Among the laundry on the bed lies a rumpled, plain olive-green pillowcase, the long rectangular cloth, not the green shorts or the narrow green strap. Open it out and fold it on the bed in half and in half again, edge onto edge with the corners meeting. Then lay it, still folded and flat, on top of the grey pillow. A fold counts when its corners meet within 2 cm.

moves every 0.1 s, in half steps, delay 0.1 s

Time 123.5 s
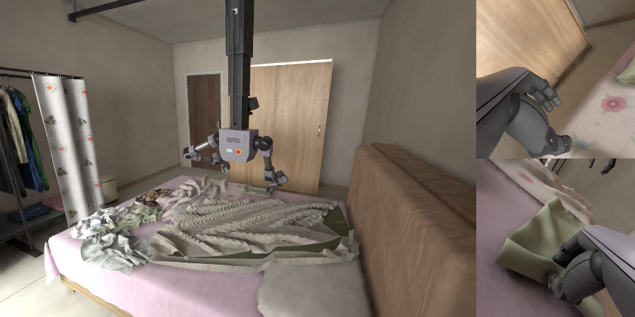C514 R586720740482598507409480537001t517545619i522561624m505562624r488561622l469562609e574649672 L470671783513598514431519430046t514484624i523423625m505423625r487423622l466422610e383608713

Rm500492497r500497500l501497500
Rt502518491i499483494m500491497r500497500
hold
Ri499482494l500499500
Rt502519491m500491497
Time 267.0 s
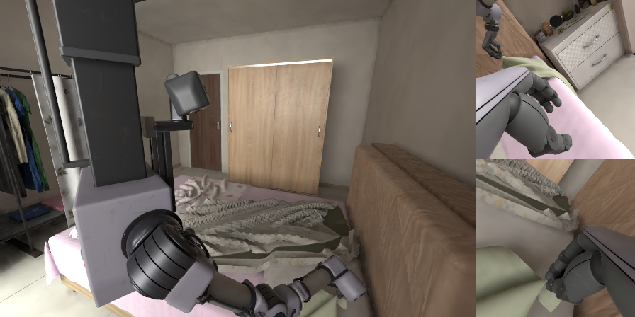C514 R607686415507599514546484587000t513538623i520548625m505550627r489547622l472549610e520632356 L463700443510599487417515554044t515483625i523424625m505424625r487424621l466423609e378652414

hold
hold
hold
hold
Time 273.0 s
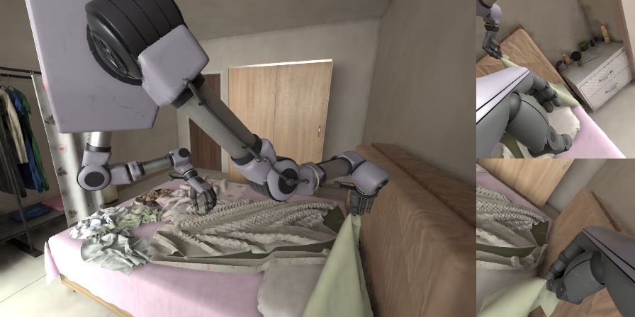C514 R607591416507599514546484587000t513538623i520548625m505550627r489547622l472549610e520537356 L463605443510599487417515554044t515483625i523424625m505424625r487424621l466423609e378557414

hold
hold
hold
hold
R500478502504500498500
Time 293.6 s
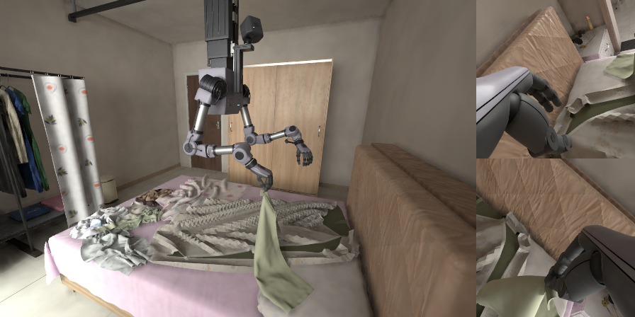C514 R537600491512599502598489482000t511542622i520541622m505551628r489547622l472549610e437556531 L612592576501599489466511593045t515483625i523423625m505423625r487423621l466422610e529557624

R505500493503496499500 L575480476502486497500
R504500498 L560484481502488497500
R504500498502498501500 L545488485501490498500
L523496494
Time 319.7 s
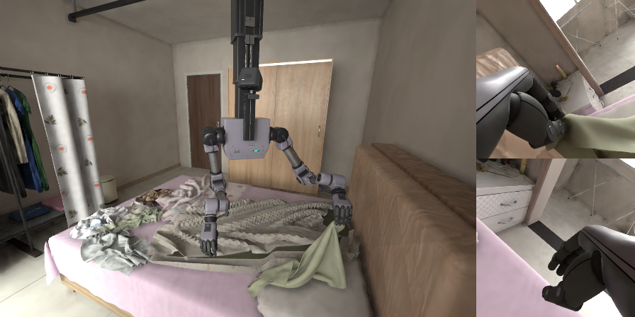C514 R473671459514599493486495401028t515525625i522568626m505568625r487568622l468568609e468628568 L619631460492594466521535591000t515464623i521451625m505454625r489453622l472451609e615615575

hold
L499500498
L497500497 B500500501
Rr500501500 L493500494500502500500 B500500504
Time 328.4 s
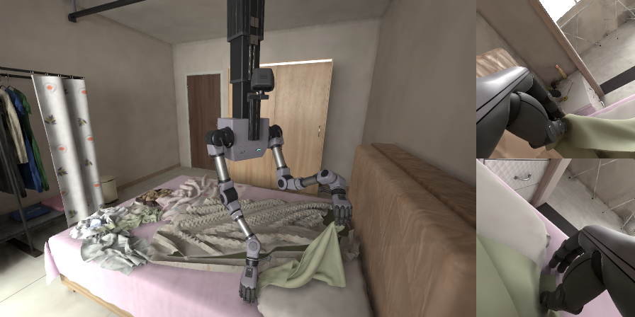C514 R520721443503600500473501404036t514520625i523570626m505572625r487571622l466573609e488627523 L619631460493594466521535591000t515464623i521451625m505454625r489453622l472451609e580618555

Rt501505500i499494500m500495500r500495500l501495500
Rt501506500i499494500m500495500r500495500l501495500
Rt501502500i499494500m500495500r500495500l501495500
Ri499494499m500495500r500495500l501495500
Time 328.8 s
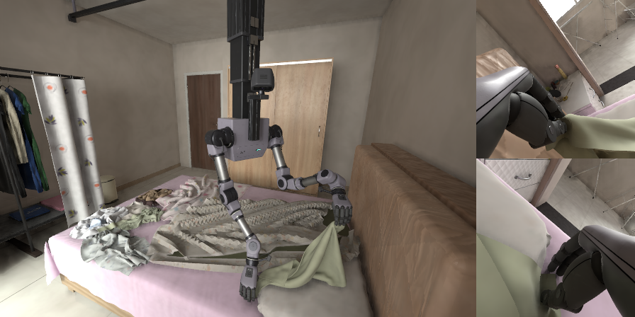C514 R520720443503600501473502404028t514521625i522563626m505566625r488565622l468567609e488627523 L619631460493594466521535591000t515464623i521451625m505454625r489453622l472451609e580618555

R498504500i499493499m500495500r500495500l501495500
Rm500495500r500494500l501495500
R498502502i500496500m500495500r500494500l501495500
Ri500496500m500495500r501494500l501494500
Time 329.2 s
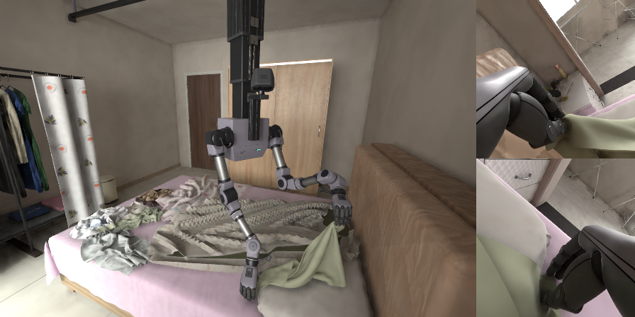C514 R520720443503600501473502404020t515521625i521555625m505558625r488557622l469560610e488627523 L619631460493594466521535591000t515464623i521451625m505454625r489453622l472451609e580618555

Ri500496500m500495500r501494500l501494500
R500504500i500496500m500495500r501494500l501494500
Ri500496500m500495500r501494500l501494500
Ri500496499m500495500l501494500
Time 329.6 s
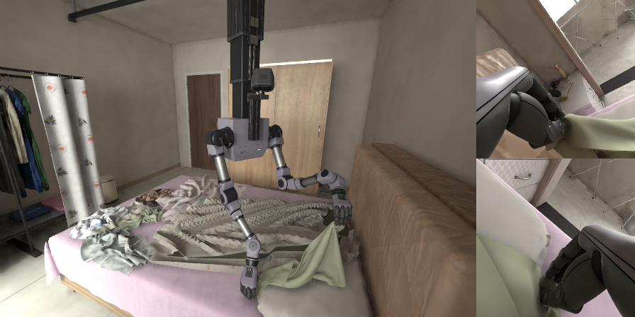C514 R520720443503600501473502404016t515521625i521551625m505553626r489550622l471553610e488627523 L619631460493594466521535591000t515464623i521451625m505454625r489453622l472451609e580618555

Ri500496499m500495500
R498506502t501515498i500497499m500498499
R498504502t502528493i499491496m500496497
Rt504540486i499485492m500493495
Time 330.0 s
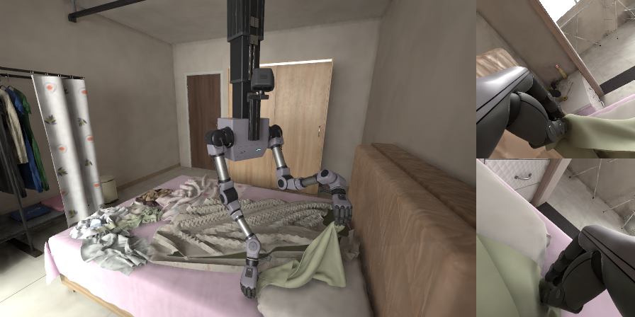C514 R520721443503600501473502404008t514524625i520546624m505548625r489547622l472548610e488627523 L619631460493594466521535591000t515464623i521451625m505454625r489453622l472451609e580618555

Rt504534486i499485492m500493496
Ri499483492
Rt505532486m500494497
Rt505532486m500492497
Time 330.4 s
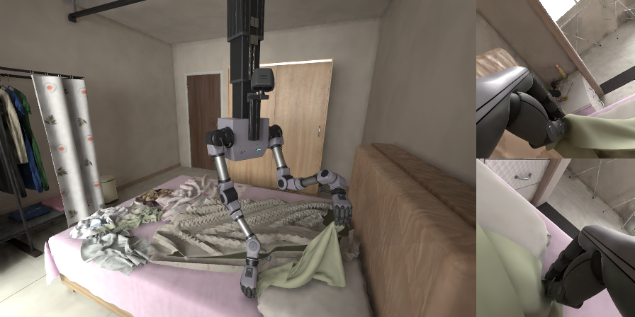C514 R520721443503600501473502404000t514534624i520547625m505546623r489547622l472548610e488627523 L619631460493594466521535591000t515464623i521451625m505454625r489453622l472451609e580618555

hold
Rt505533485
R500500500
R498500500
Rt506534485
hold
R498500502
R498498502m500492496
hold
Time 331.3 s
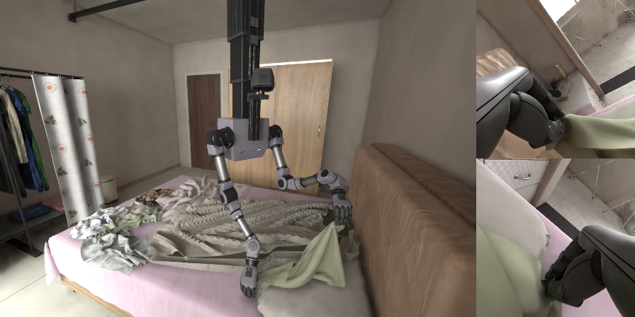C514 R520720443503600501473501404000t514534624i520548625m505545624r489547622l472548610e487627523 L619631460493594466521535591000t515464623i521451625m505454625r489453622l472451609e580618555

Ri498481490
hold
hold
R500498500
R496486500498498498500
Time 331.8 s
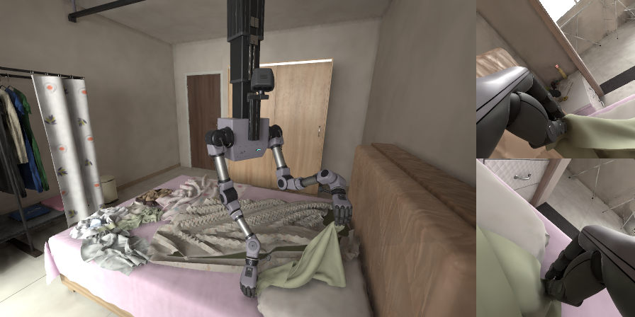C514 R520720443503600500473501404000t514535624i521549625m505545625r489547622l472548610e487628523 L619631460493594466521535591000t515464623i521451625m505454625r489453622l472451609e580618555

R492474500498494496500
R486464500498492494500
R486460500496492494500
R486458500496492494500
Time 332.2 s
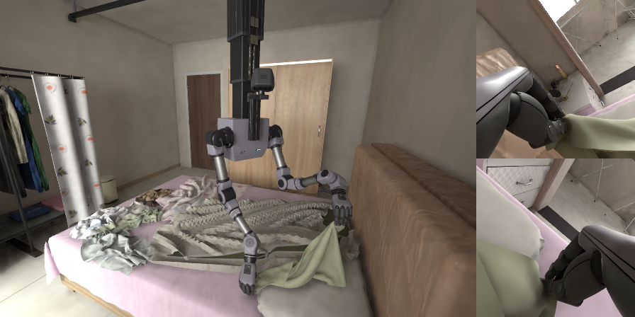C514 R518715443506600500476501403000t514535624i521549625m505545625r489547622l472548610e484629528 L619631460493594466521535591000t515464623i521451625m505454625r489453622l472451609e580618555

R488462502498492494500
R494478502
R498492500498498500500
hold
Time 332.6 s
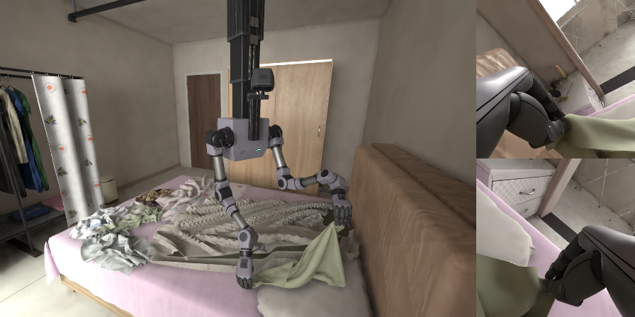C514 R516708443510599498481500402000t514535624i521549625m505545625r489547622l472548610e479629534 L619631460493594466521535591000t515464623i521451625m505454625r489453622l472451609e580618555

R500500500500500500500
hold
hold
hold
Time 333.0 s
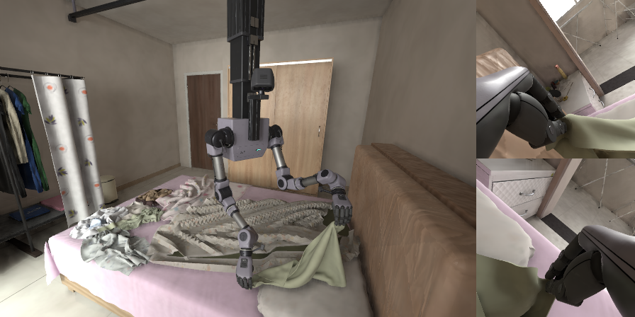C514 R516708443510599498481500402000t514535624i521549625m505545625r489547622l472548610e479629534 L619631460493594466521535591000t515464623i521451625m505454625r489453622l472451609e580618555

hold
R498480504500492498500
R496458510498484496500
R494442516498478494500
R496434520498474492500
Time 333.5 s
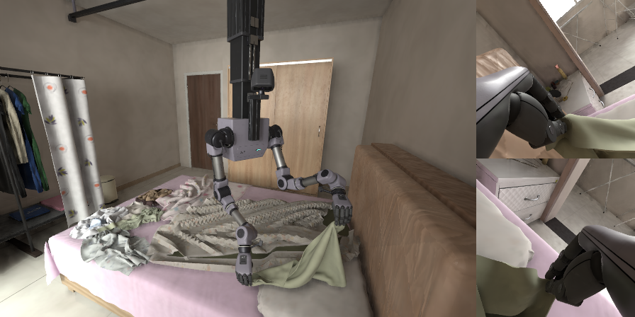C514 R515702445512599498489499401000t514535624i521549625m505545625r489547622l472548610e477629538 L619631460493594466521535591000t515464623i521451625m505454625r489453622l472451609e580618555

R496434518498474492500
R496432516498474492500
R496432514500474494500
R498432514500476494500
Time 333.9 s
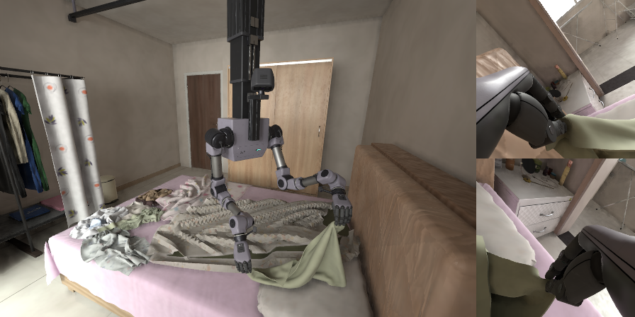C514 R515687449518598499508497400000t514536624i521549625m505545625r489547622l472548610e471629546 L619631460493594466521535591000t515464623i521451625m505454625r489453622l472451609e580618555

R500430512500480496500
R502430512500484498500
R504428512500488498500
R504428514500488496500
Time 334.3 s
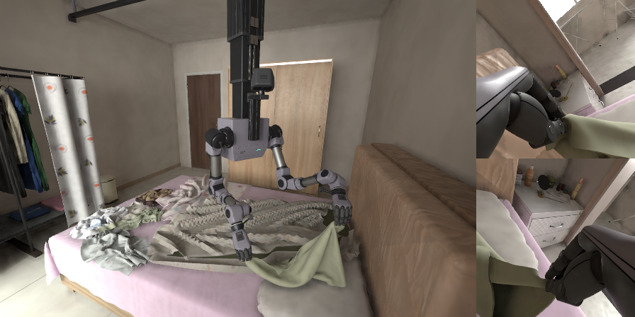C514 R515670452520598501523496403000t514536624i521549625m505546625r489547622l472548610e468628549 L619631460493594466521535591000t515464623i521451625m505454625r489453622l472451609e580618555

R502430514500486496500
R500434512500486498500
R500432512502488498500
R502432514502488498500
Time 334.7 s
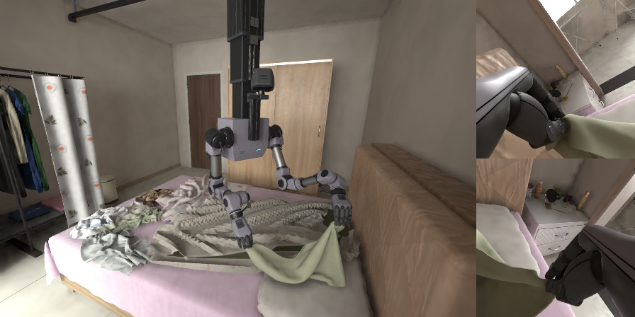C514 R515657455522597503531496405000t514536624i521549625m505546625r489547622l472548610e467628550 L619631460493594466521535591000t515464623i521451625m505454625r489453622l472451609e580618555

R504432514500486498500
R506432512500486498500
R506440510500488498500
R504456508500492498500t505532485
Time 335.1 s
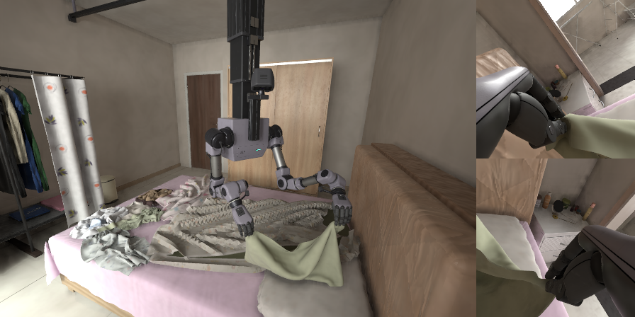C514 R516642458523597505540495408000t514536624i521549625m505546625r489547622l472548610e469628547 L619631460493594466521535591000t515464623i521451625m505454625r489453622l472451609e580618555

R502476504
R500492500502498500500
hold
hold
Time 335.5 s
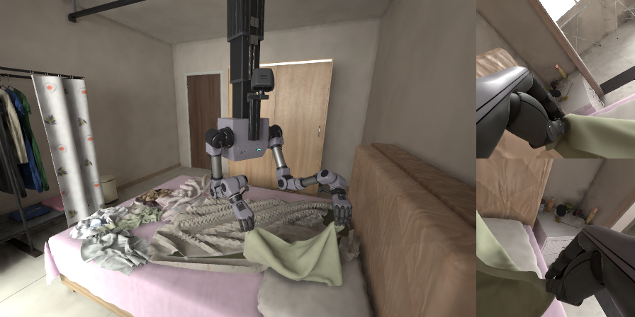C514 R517637458523597506543495410000t513536624i521549625m505546625r489547622l472548610e470629545 L619631460493594466521535591000t515464623i521451625m505454625r489453622l472451609e580618555

hold
hold
L502500502 B500500499
L506500506500498500500 B500500496
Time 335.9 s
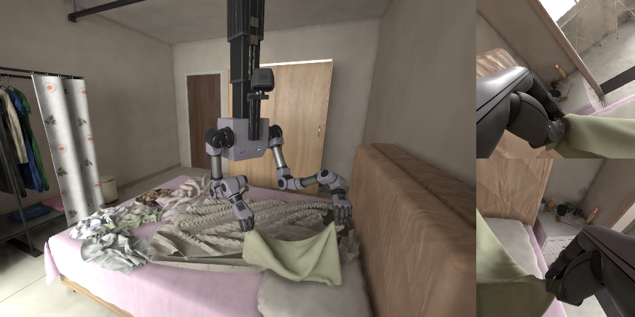C514 R516637458523597506543495410000t513536624i521549625m505546625r489547622l472548610e470629545 L619631460493594466521535591000t515464623i521451625m505454625r489453622l472451609e580618555

L510500510 B500500494
L514500514500496500500 B500500492
L516500516500496500500 B500500490
L518500518500494500500 B500500488
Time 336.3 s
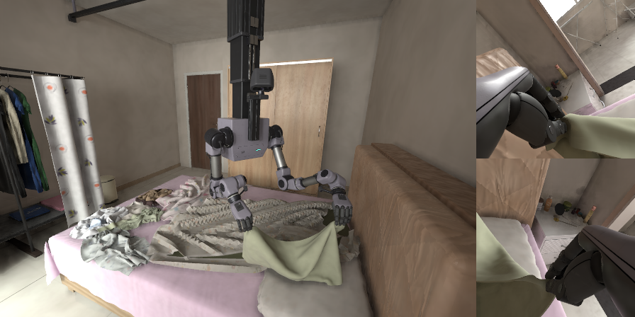C514 R514637458524597506541495409000t513536624i521549625m505546625r489547622l472548610e470629545 L620631460493594466521535591000t515464623i521451625m505454625r489453622l472451609e581619556

L522500522500494500500 B499500486
L525500525500494500500 B499500484
L527500529500494500500 B500500482
L529500531500492500500 B500500480
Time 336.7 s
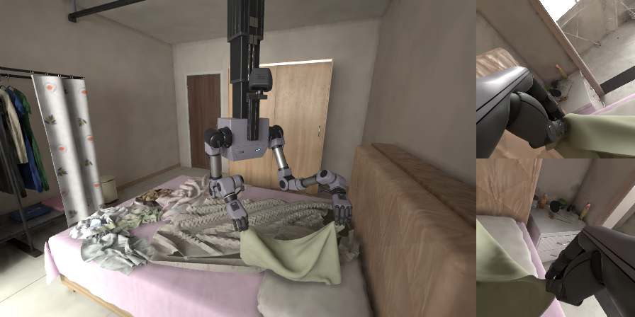C514 R509638458524597505537495407000t513536624i521549625m505546625r489547622l472548610e468629547 L619631460493594466521535591000t515464623i521451625m505454625r489453622l472451609e583620558

L532500530500492500500 B500501480
L533500532500492500500 B499501479
L536502537500490500500 B499500478
L536500538500490500500 B500500476
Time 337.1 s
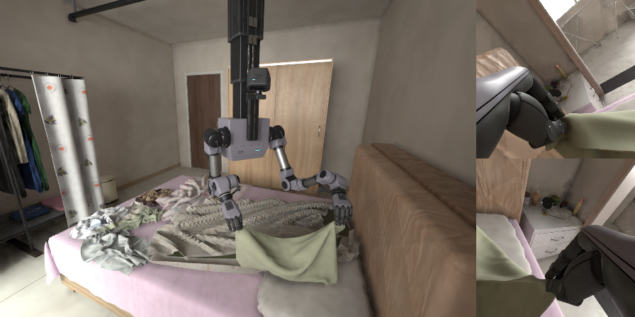C514 R502637459524597503531495405000t513536624i521549625m505546625r489547622l472548610e467629550 L620631460493594466521534591000t515464623i521451625m505454625r489453622l472451609e587622560

L533500536500490502500 B500500476
L537500535500490500500 B500500476
L538500536500490500500 B499500476
L535500538500490500500 B499500476
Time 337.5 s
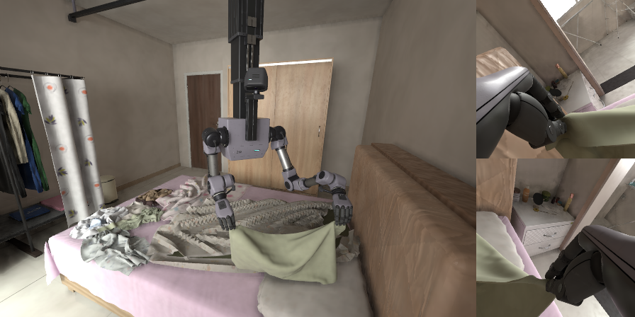C514 R494637460524597501524495403000t514536624i521549625m505545625r489547622l472548610e465629553 L620631460493594466521534592000t515464623i521451625m505454625r489453622l472451609e593622564

L536500538500490500500 B499500477
L536500535500492500500 B500500477
L535500533500492500500 B500501478
L533500533498492500500 B500501478
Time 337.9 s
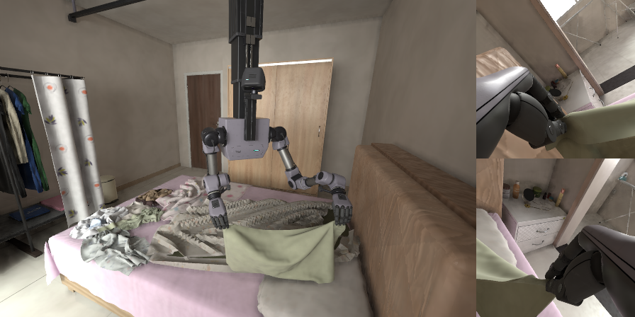C514 R486637461524597500517495402000t514536624i521549625m505546625r489547622l472548610e464629556 L620631460493594466521534592000t515464623i521451625m505454625r489453622l472451609e600621568

L530500533498492501500 B500500480
L527500530500492500500 B499500482
L524500524500492500500 B499500483
L524500522500494500500 B500500484
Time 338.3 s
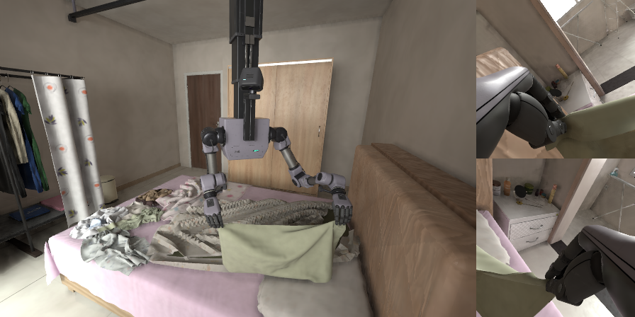C514 R479637463524597498511495401000t514536624i521549625m505546625r489547622l472548610e463629560 L620631461493594466521535591000t515464623i521451625m505454625r489453622l472451609e609618573

L522500522500494500500 B500500486
L519500517 B500500489
L514500514500496500500 B500500491
L510500511 B500500493
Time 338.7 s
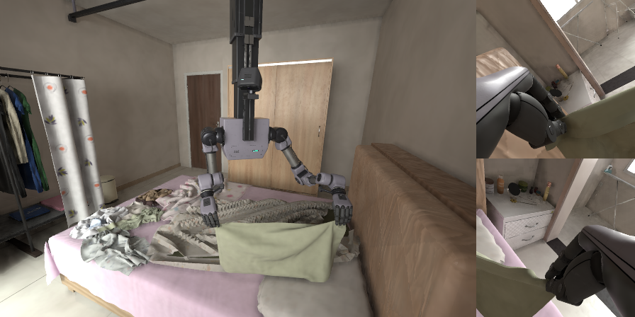C514 R476637464524597497508495400000t514536624i521549625m505546625r489547622l472548610e463629561 L620631460493594466521535591000t515464623i521451625m505454625r489453622l472451609e613616575

R500500500 L507500508500498500500 B500500494
L506500504
hold
hold
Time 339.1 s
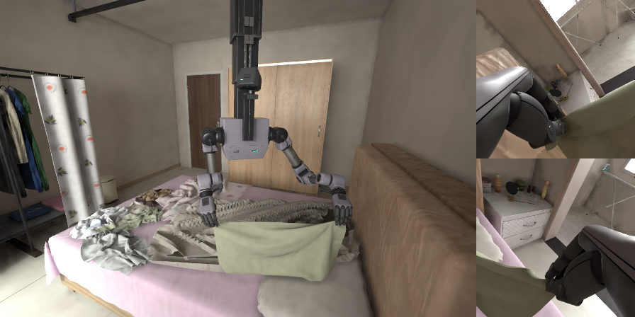C514 R474638465524597497506495400000t514536624i521549625m505546625r489547622l472548610e463629562 L620631460493594466521535591000t515464623i521451625m505454625r489453622l472451609e616614576

hold
hold
hold
hold
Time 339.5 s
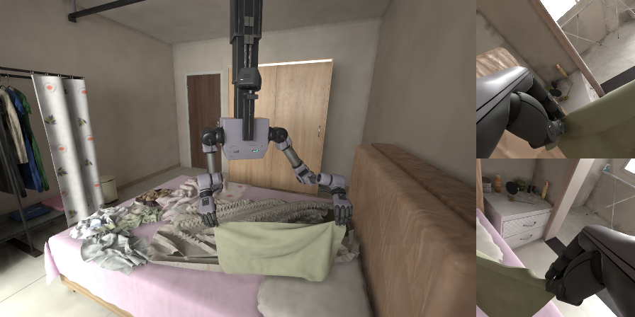C514 R474638465524597497506495400000t514536624i521549625m505546625r489547622l472548610e463629562 L620631460493594466521535591000t515464623i521451625m505454625r489453622l472451609e616614576

hold
hold
hold
hold
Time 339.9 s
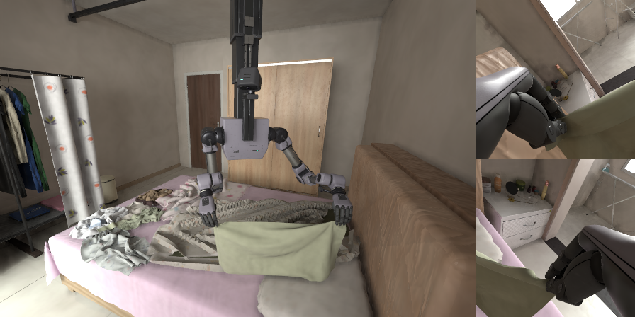C514 R474638465524597497506495400000t514536624i521549625m505546625r489547622l472548610e463629562 L620631460493594466521535591000t515464623i521451625m505454625r489453622l472451609e616614576

hold
hold
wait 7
R500500504502500499500 L498480505
R499500509504500499500 L495462510502500499500
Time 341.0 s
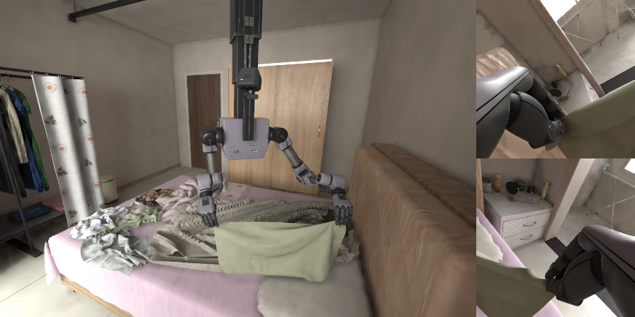C514 R474638465524597497506495400000t514536624i521549625m505546625r489547622l472548610e463629562 L620631460493594466521535591000t515464623i521451625m505454625r489453622l472451609e616614576

R499500513506500498500 L496450517
R498500516507500497500 L496446517503500501500
R498500516507500497500 L496444517504500500500
R499498515506500498500 L494442517
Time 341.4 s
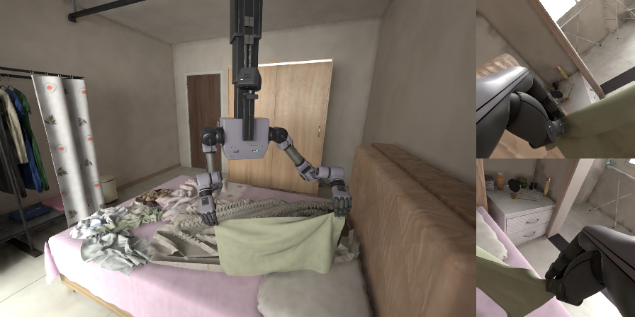C514 R474638469526597502506500400000t514536624i521549625m505546625r489547622l472548610e460629563 L619618464494595468521533592000t515464623i521451625m505454625r489453622l472451609e624607579

R499498515506498498500 L494444517503500501500
R500498517507498497500 L495444519
R498500516507500497500 L494442517503502501500
R497500514506500498500 L493442516504502500500
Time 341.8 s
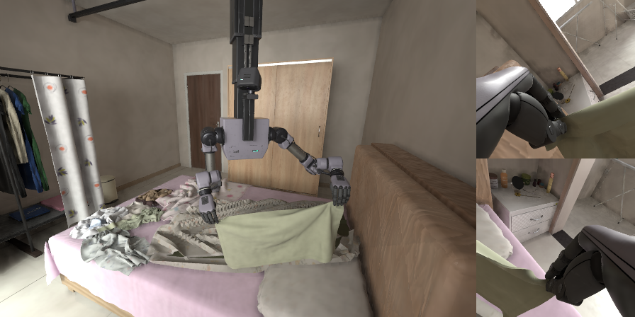C514 R474637472528596506507504400000t514537624i521549625m505546625r489547622l472548610e459629564 L618608468493595469521531593000t515464623i521451625m505454625r489453622l472451609e632599581

R496500512506500498500 L496448512
R497498510 L497458510
R498498505 L498476507
R501500502502500499500
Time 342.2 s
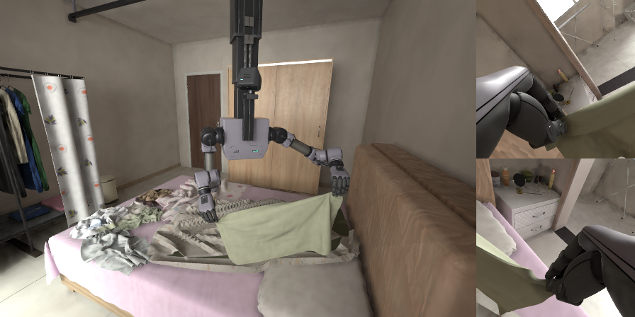C514 R474637474529595509507507401000t514537624i521549625m505546625r489547622l472548610e456629565 L617598471493596471522530593000t515464623i521451625m505454625r489453622l472451609e642584583

hold
R497500499
hold
hold
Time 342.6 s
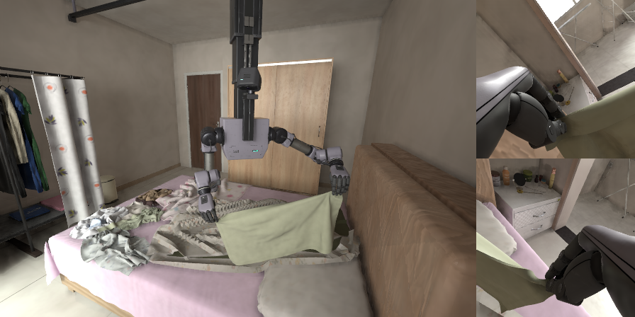C514 R473637474529595510507508401000t514537624i521549625m505546625r489547622l472548610e455629565 L616598471493595471521530593000t515464623i521451625m505454625r489453622l472451609e643582584

hold
L502500499
L504498499
hold
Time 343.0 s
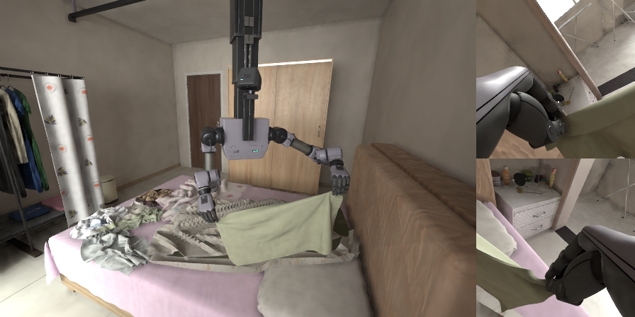C514 R473637474529595510507508401000t514537624i521549625m505546625r489547622l472548610e455629565 L617598471493595471521530593000t515464623i521451625m505454625r489453622l472451609e643582584

hold
L500500500
hold
hold
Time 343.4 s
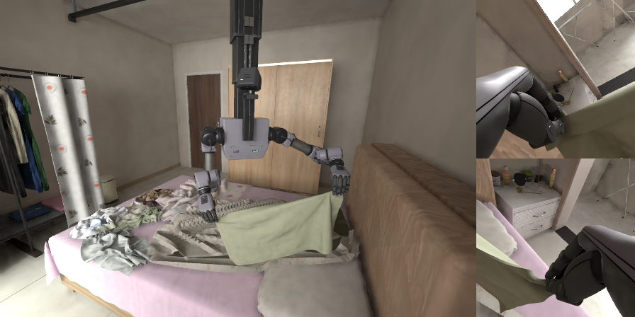C514 R473637474529595510507508401000t514537624i521549625m505546625r489547622l472548610e455629565 L617597471493595471521530593000t515464623i521451625m505454625r489453622l472451609e643581584

hold
hold
hold
hold
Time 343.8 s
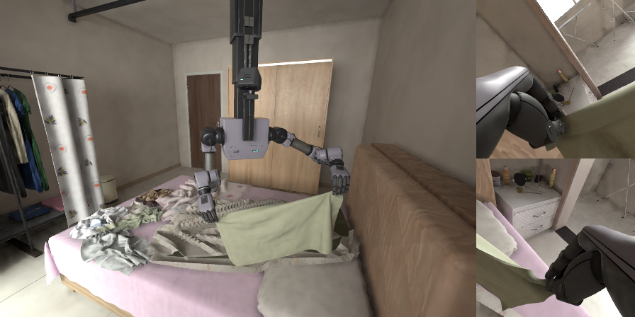C514 R474637474529595510507508401000t514537624i521549625m505546625r489547622l472548610e455629565 L617597471493595471521530593000t515464623i521451625m505454625r489453622l472451609e643581584

hold
R500504500499500503500 L503522497500498500500
R499510498497500503500 L504546494
R497512499495500504500 L503560490500498500500
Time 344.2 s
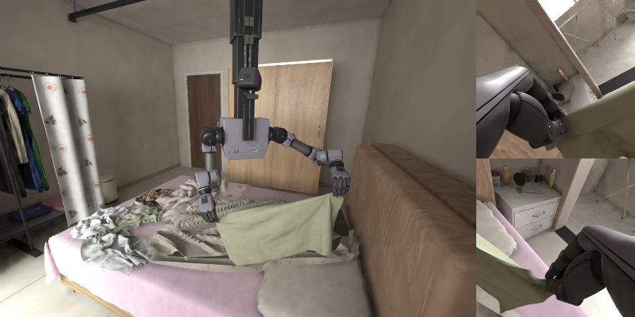C514 R474638474529595509507508401000t514537624i521549625m505546625r489547622l472548610e456629565 L618601470493595471521530593000t515464623i521451625m505454625r489453622l472451609e642584584

R498512501495500504500 L503564490502498499500
R500514500495500504500 L505566490502498499500
R502516499493502505500 L507568491
R499514498493502503500 L507566491500498500500
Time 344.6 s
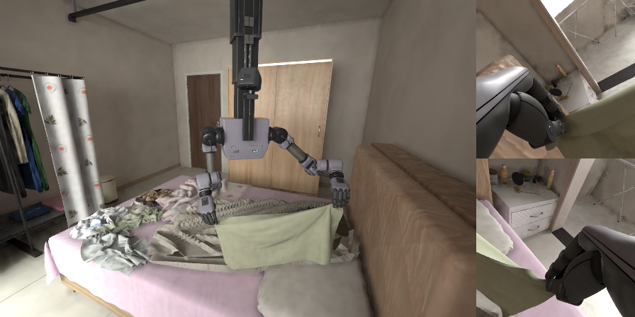C514 R473641474526596506507504400000t514537624i521549625m505546625r489547622l472548610e459628568 L618615468494596472520529594000t515464623i521451625m505454625r489453622l472451609e630601581

R499514496494500502500 L506566487500496500500
R496516491495500504500 L501564480
R496520484496502506500 L495560472499496498500
R496524478498504505500 L494548462
